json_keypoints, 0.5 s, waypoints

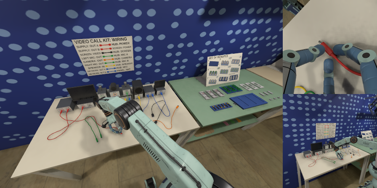R 414 276 17, -55 -31 -78, 68 38 -63, 19, tips 0 -18 147, 15 6 146, -16 7 146. Base. Head -14 44. Camera 52 190 731, 70 -17 -69, -24 -97 0
{"arm": {"points": [479.9, 313.5, 110.3, 401.1, 269.0, 29.1, 427.3, 283.9, 4.8], "thumb": [0.0, -18.4, 147.0], "index": [15.1, 6.3, 146.1], "middle": [-16.0, 6.6, 145.8]}, "base": [0.0, 0.0, 0.000], "head": [-0.244, 0.767]}

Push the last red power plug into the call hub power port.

{"arm": {"points": [479.5, 313.0, 108.1, 407.1, 272.2, 20.9, 420.7, 279.9, 8.4], "thumb": [0.0, -13.4, 147.0], "index": [-1.1, 0.0, 138.1], "middle": [1.5, -0.1, 137.3]}, "base": [-0.1, 0.1, 0.000]}
